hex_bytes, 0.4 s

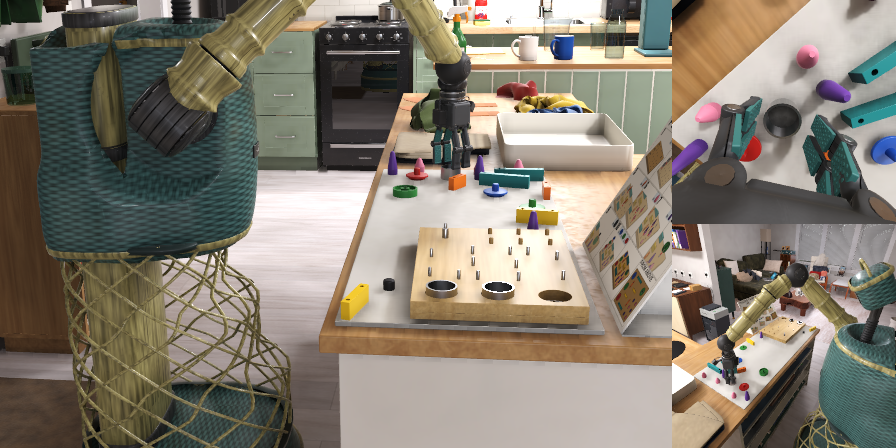R 278 504 2142, 0 100 0, 49 0 -87, 66. Base. Camera 562, -1 30 95, 100 2 0

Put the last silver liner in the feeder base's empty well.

80B80587180080080068E800800800
